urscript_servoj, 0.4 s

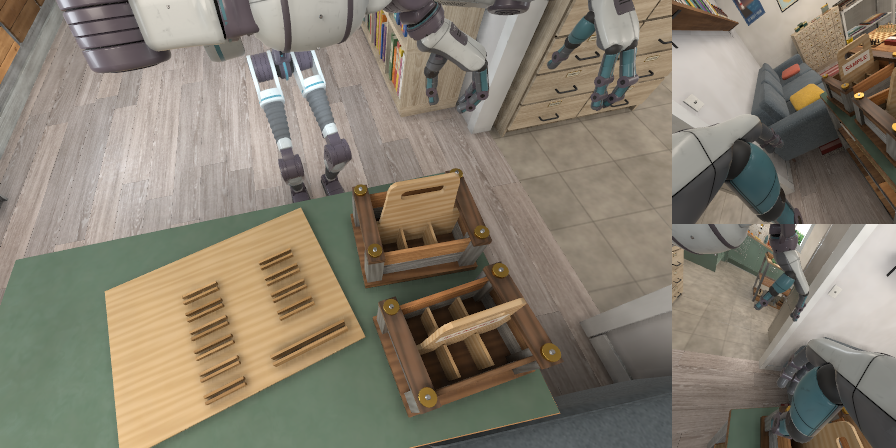R joints 152 16 -95 109 87 -57 48, 610 238 1037, 1 0 -100, 62 79 1, 40, tips 21 28 154, 34 88 155, 9 88 155. L joints 83 72 -13 110 72 -93 24, 679 499 1046, 0 1 -100, -100 -1 0, 119, tips 21 14 152, 30 -130 154, 6 -130 154. Torso joints 280. Camera 1088 -155 1523, -49 11 -86, 34 94 -7
servoj([2.6512, 0.2765, -1.6640, 1.8938, 1.5233, -0.9864, 0.8315]) # right
rq_move(169) # right
set_thumb([0.021, 0.028, 0.154]) # right
set_index([0.034, 0.088, 0.155]) # right
set_middle([0.009, 0.088, 0.155]) # right
servoj([1.4458, 1.2515, -0.2328, 1.9276, 1.2488, -1.6305, 0.4125]) # left
rq_move(0) # left
set_thumb([0.021, 0.014, 0.152]) # left
set_index([0.030, -0.130, 0.154]) # left
set_middle([0.006, -0.130, 0.154]) # left
set_torso([0.280])

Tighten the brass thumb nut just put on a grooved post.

servoj([2.6476, 0.2763, -1.6648, 1.8961, 1.5233, -0.9862, 0.8324]) # right
rq_move(168) # right
set_thumb([0.020, 0.027, 0.154]) # right
